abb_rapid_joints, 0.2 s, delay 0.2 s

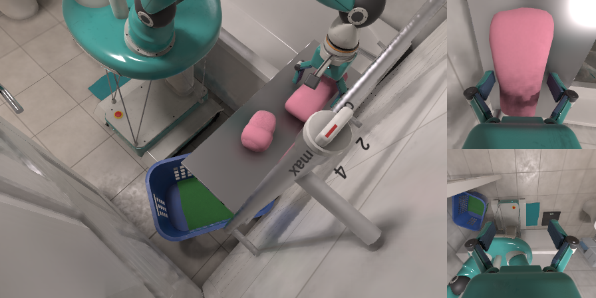R joints -12 28 71 -20 86 14, 524 -197 1069, 0 0 -100, 0 -100 0, 96. L joints 106 5 81 10 70 -107, -26 666 1028, 5 10 -99, 3 -99 -10, 96. Torso joints 495. Camera 437 723 1591, -33 -19 -93, -68 73 9
T_ROB_R: MoveAbsJ [-12.0,27.6,71.2,-19.6,85.8,14.3], vmax, fine, tool0;
T_ROB_R: g_MoveTo 96.0;
T_ROB_L: MoveAbsJ [106.3,5.2,81.2,10.5,69.7,-106.6], vmax, fine, tool0;
T_ROB_L: g_MoveTo 96.0;
Set_torso [494.6];

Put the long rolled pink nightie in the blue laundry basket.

T_ROB_L: MoveAbsJ [106.2,5.3,81.5,10.4,69.2,-106.6], vmax, fine, tool0;
T_ROB_L: g_MoveTo 56.0;
